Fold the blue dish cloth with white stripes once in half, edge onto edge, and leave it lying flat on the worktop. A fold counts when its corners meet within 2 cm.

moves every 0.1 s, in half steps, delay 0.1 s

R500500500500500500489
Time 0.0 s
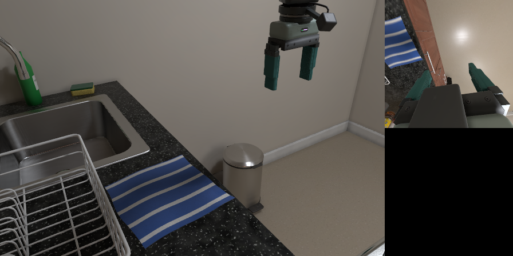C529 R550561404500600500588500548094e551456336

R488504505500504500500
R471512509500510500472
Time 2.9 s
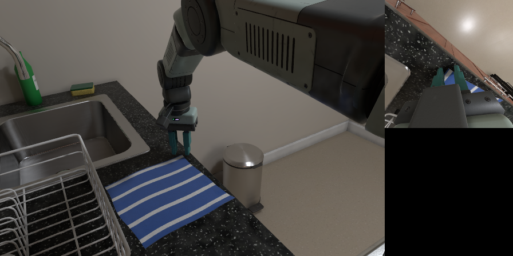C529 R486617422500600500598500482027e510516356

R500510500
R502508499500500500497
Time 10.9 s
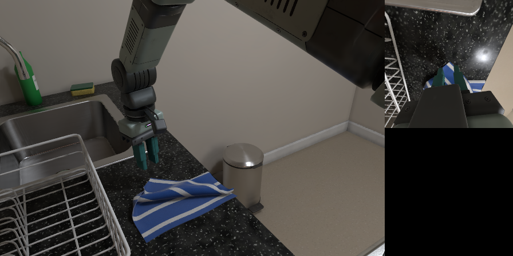C529 R466606396500600500570500571025e503493347

hold
hold
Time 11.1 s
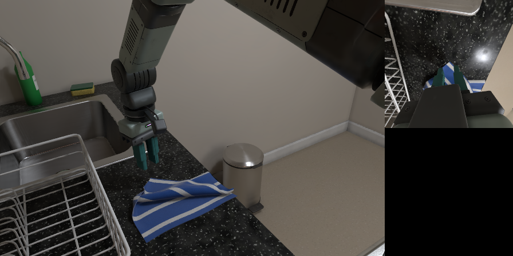C529 R467606396500600500570500571025e503493347

R503520503500504500500
R504540505500508500500
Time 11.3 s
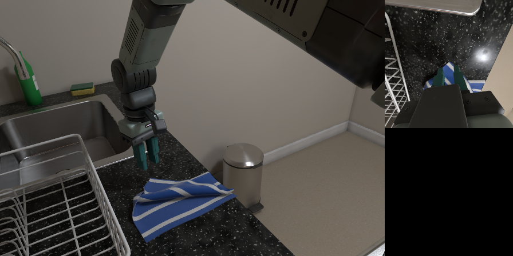C529 R467606396500600500570500571025e503493347

R503548503500508500500
R501542502
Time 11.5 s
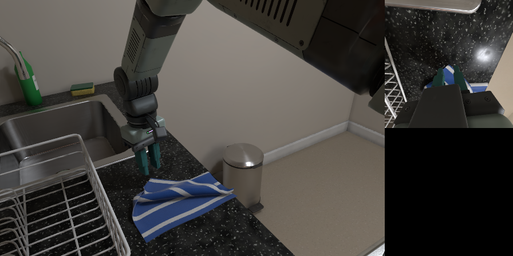C529 R467612397500600500573500569025e502497348

R501536502
R500526500
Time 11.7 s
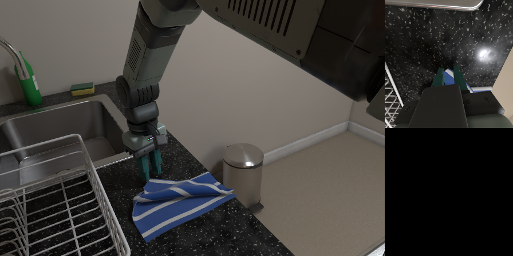C529 R467616397500600500573500568025e502500349

R500512500
hold
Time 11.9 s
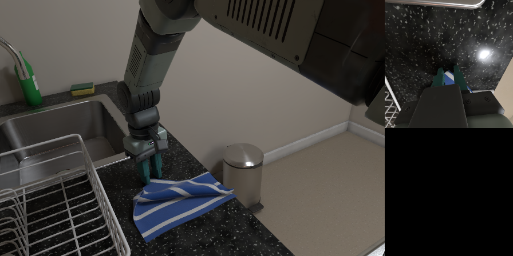C529 R467618397500600500573500568025e501503349

R502504499500500500490
R502504499500500500490
R500504500500500500490
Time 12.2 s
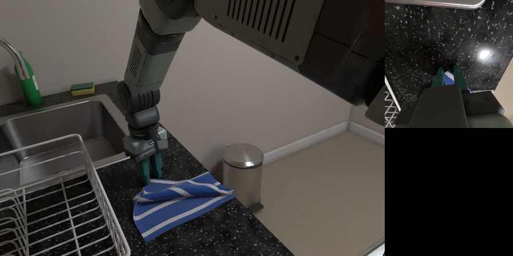C529 R467618397500600500573500568024e501503349

R502504499500500500496
R502504499
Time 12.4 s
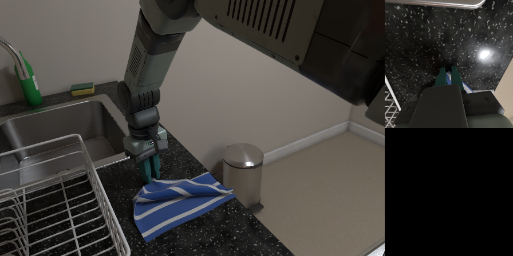C529 R467618397500600500573500568015e502503349

hold
R503504500500500500494
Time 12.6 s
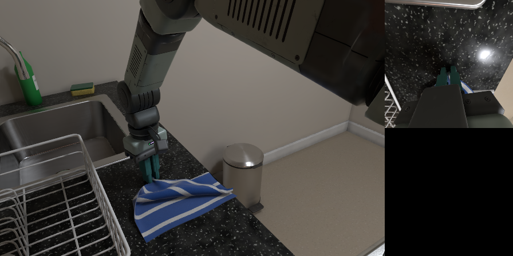C529 R467618397500600500573500568011e502503349

R503504500500500500494
hold
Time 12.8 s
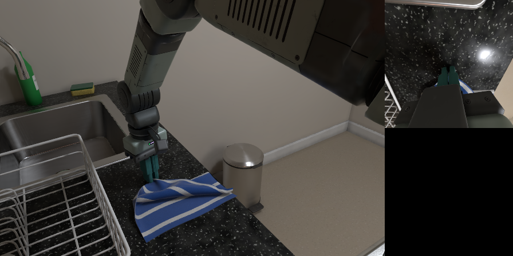C529 R467618397500600500573500568006e502503349

hold
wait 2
R505488493500502500500
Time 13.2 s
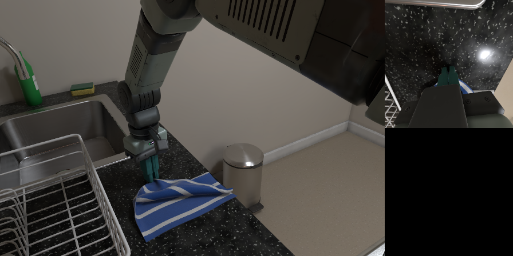C529 R467618397500600500573500568006e502503349

R508472485500504500500
R511454475502508499500
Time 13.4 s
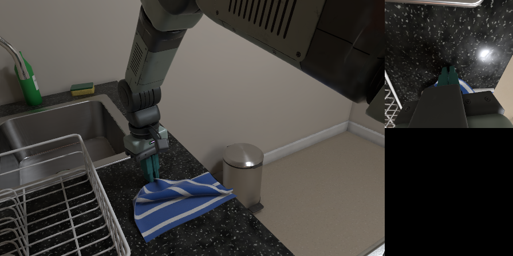C529 R468616396499600500574501567006e502501349

R513444466500510500500
R512442458502514506500
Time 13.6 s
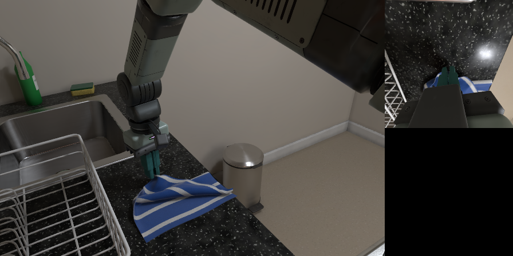C529 R469611393500600501576500565006e502495347

R510446455507516512500
R506454451511518517500
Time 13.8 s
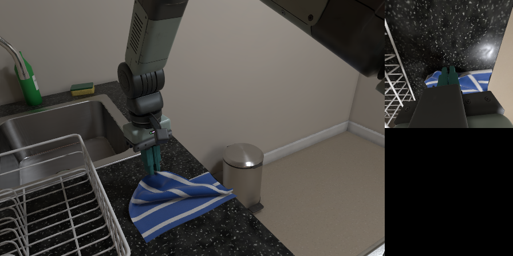C529 R470605388497600502580501560006e504487344

R505462446514520520500
R502480449515520524500
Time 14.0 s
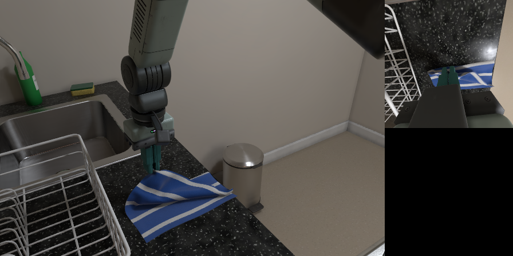C529 R471600383490599508584504555007e506478341

R498498454515520524500
R499508459515520524500
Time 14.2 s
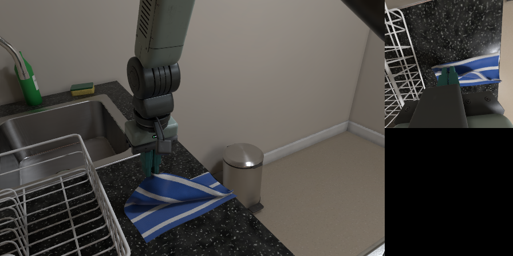C529 R471599377482597515587509549007e508472337

R498512463518518524500
R499514467518518524500
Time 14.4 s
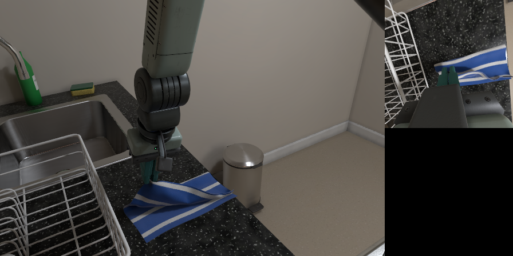C529 R471600373475594522589514543007e510470337

R498514470519518523500
R501516473521520522500
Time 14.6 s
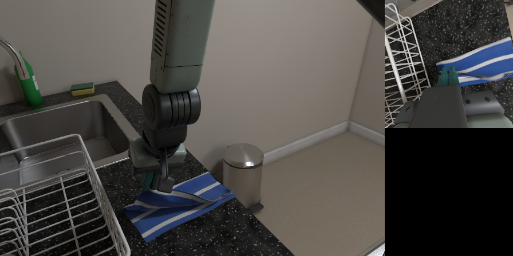C529 R471601369468590530591519538007e511470338

R502520475521522519500
R503520479523520518500
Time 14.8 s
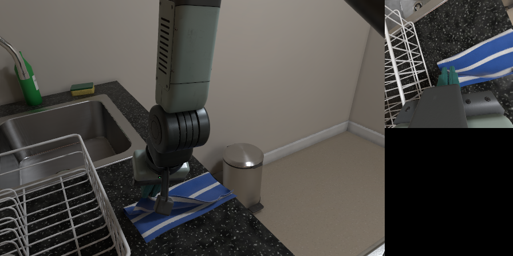C529 R471603366464584540592524532007e509473339

R505524481524520516500
R507526484522518513500
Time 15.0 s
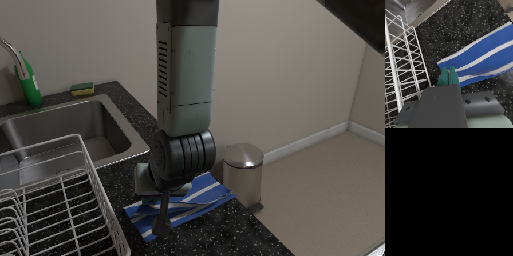C529 R471605364462578550592527527007e506478340

R507524486517514511500
R506516492511508507500
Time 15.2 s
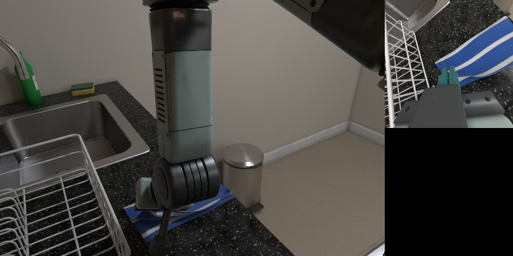C529 R472608362462572558593529523007e502484341

R503506497504502502500
hold
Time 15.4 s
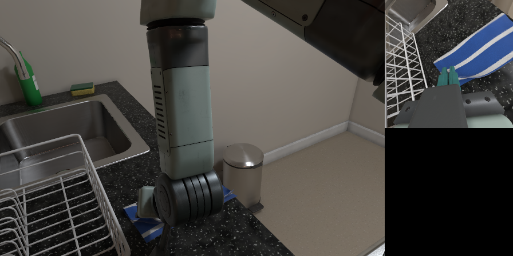C529 R473610361462570561593531522007e499489342

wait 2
R500500500500500500521
hold
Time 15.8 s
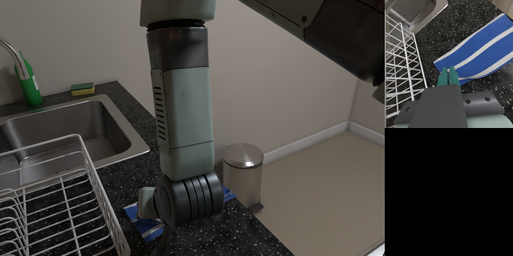C529 R473610361462569561593530522007e499489342

hold
hold
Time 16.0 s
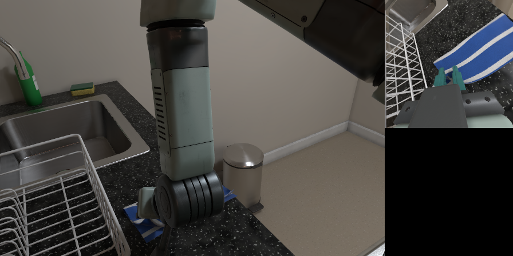C529 R473610361462569561593531522027e499489342

R502494493497500497500
R508486478493500495500
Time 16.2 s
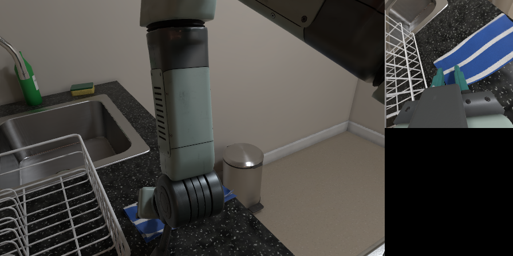C529 R473610361462569561593531522028e499489342

R511474473486498493500
R513464478477498488500
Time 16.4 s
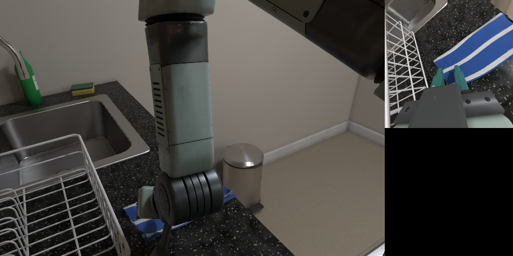C529 R473608359464571560593529522028e499487341

R511464488471494488500
R510470499470486489500
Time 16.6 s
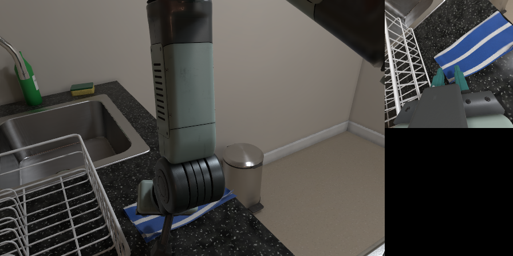C529 R475605357466577554594527520028e502479339

R512474508469480492500
R512474511471478493500
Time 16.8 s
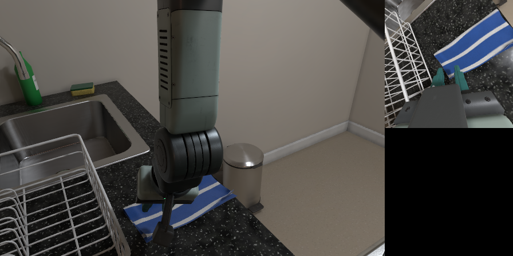C529 R476601356467584543594526522028e508472337

R513474515474476491500
R515472518477476485500
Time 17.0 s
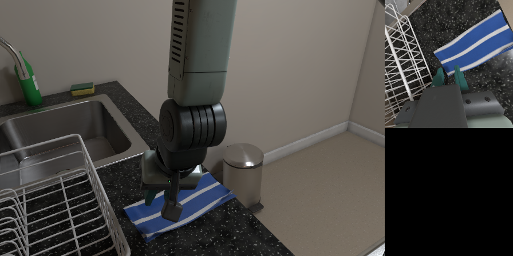C529 R477598357466589531593526527028e516467338

R515468524478478480500
R512466529479478478500
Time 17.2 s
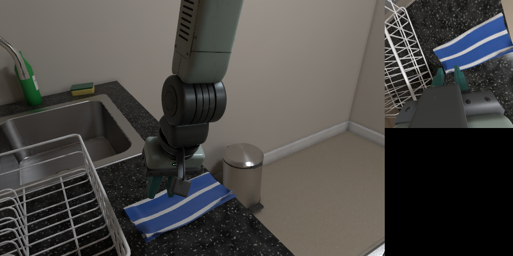C529 R479595359469593520591524533028e521463337

R510466536481478477500
R508468543485480473500
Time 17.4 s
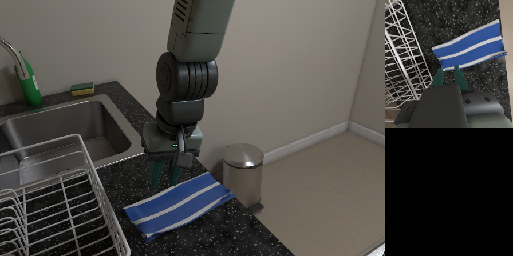C529 R480592363475596510590519539028e522461335

R503470547491482471500
R502472546496484470500
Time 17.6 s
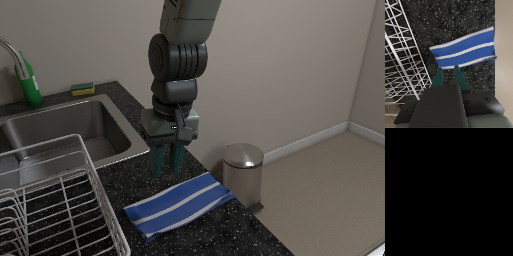C529 R481588367484599503588513545028e520461334

R503480534499488477500
R501490517
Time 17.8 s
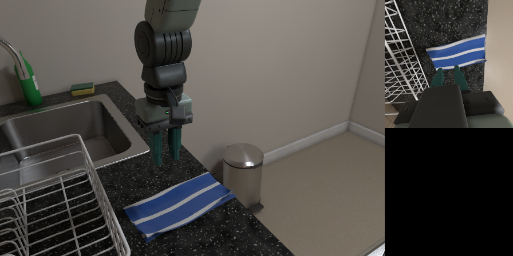C529 R481585372495600500586504550028e516462333

R501500504500500497500
hold
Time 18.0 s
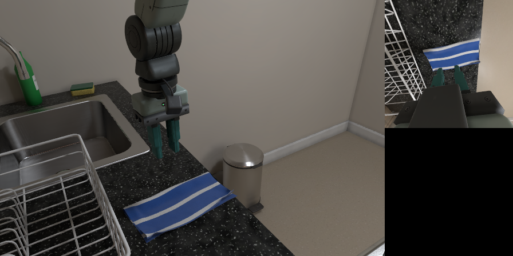C529 R482584375500600500585500552028e514463332

hold
R507518499500500500516
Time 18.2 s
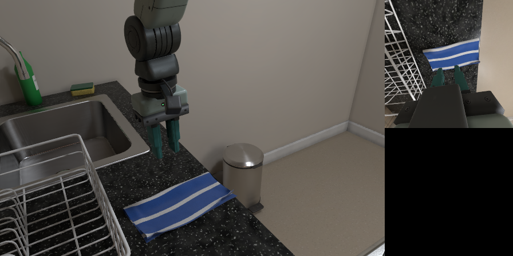C529 R481584375500600500585500552028e513463332

R514536501500500500539
R521550500
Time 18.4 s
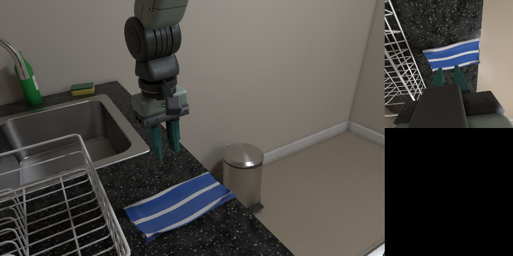C529 R482585375500600500585500552028e513464333

R530558498500500500540
R539566496500500500530
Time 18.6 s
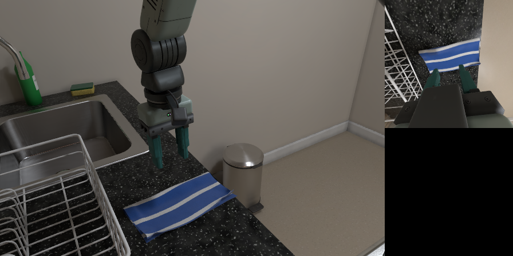C529 R484591375500600500585500552056e513466336

R546570495500500500523
R545564494
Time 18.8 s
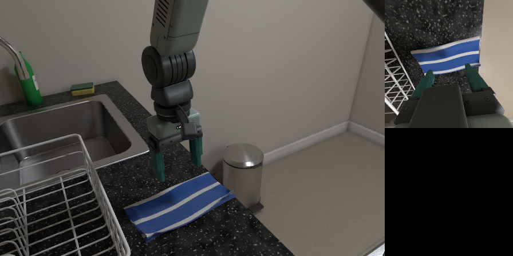C529 R488598374500600500585500552085e513470339

R545556494
R542548494
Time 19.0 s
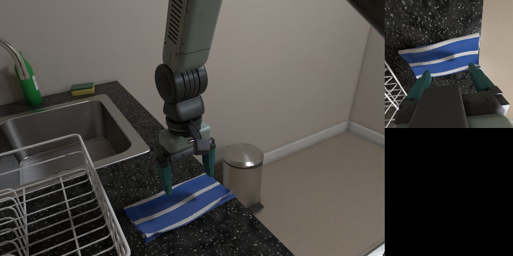C529 R493605374500600500585500552094e514474342

R539540493
R533532493
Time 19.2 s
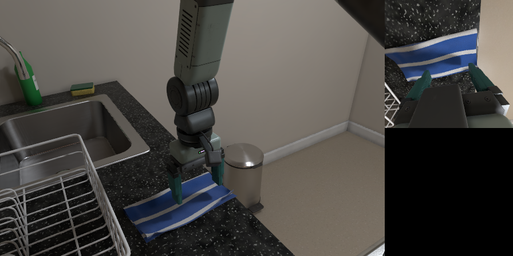C529 R498610373500600500585500552094e515477345

R528526492
R522520495
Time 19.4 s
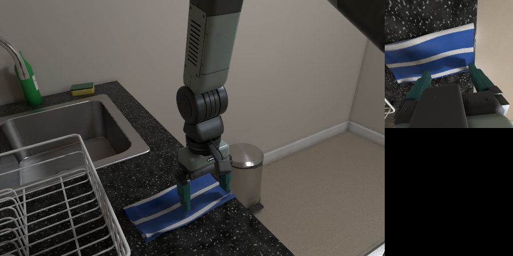C529 R502614372500600500585500552094e516479347

R513514497
R509508498
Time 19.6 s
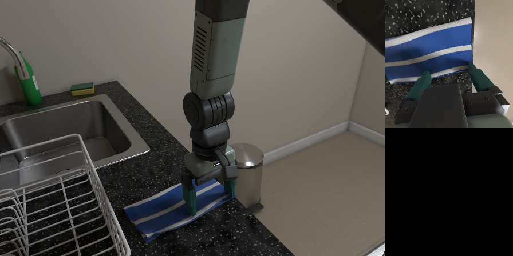C529 R504617372500600500585500552094e517481348

R504500499
R498478501
